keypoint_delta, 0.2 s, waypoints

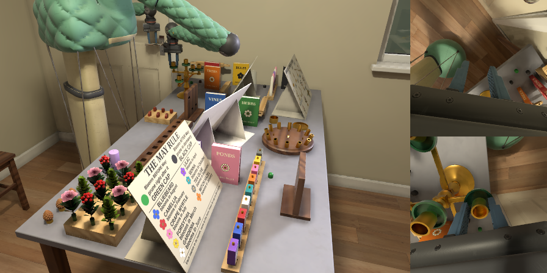R -198 540 2005, 0 100 0, -98 0 21, 35. L -367 458 2284, 1 100 0, 96 -1 28, 36. Base. Camera 750, 0 47 88, 100 0 0

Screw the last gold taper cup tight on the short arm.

R500500500499501495502501505 L501500500498501501498500502 B500500500
